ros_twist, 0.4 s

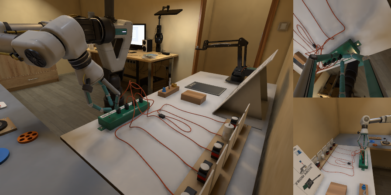R 378 -311 78, -2 45 -89, -94 -32 -14, 18, tips 0 -18 198, 8 4 198, -16 10 199. Camera 822 -641 358, -58 71 -40, 77 64 1

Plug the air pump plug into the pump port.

twist: {linear: {x: 0.067, y: -0.026, z: 0.058}, angular: {x: -0.34, y: 0.33, z: -0.49}}
gripper: {position: 0.026}
thumb: {thumb_x: 0.000, thumb_y: -0.002, thumb_z: 0.002}
index: {index_x: 0.011, index_y: 0.008, index_z: 0.004}
middle: {middle_x: -0.002, middle_y: -0.001, middle_z: 0.003}
